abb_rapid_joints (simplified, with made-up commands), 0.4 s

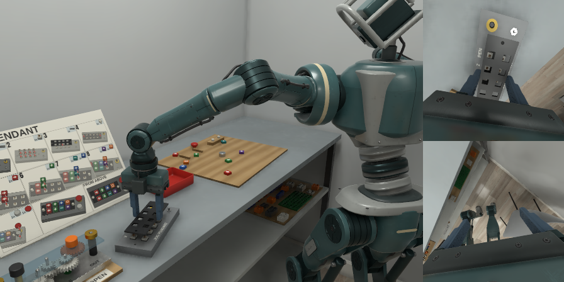R joints 74 52 -55 125 95 -114 71, 358 -212 205, 0 0 -100, 0 -100 0, 110. L joints 67 137 -110 77 -61 61 -96, -80 710 66, 1 -1 -100, -42 -91 1, 55. Torso joints 380. Base. Camera -919 695 549, 93 -17 -33, -18 -98 0
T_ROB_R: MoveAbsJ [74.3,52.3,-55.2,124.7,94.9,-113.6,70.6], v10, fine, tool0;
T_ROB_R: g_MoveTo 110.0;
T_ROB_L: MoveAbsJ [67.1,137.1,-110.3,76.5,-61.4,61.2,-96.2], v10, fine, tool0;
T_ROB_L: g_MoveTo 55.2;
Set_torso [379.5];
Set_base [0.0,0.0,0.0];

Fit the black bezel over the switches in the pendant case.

T_ROB_L: MoveAbsJ [69.3,135.6,-113.1,73.6,-61.4,60.4,-97.4], v50, fine, tool0;
T_ROB_L: g_MoveTo 45.3;
Set_base [0.1,0.0,0.0];
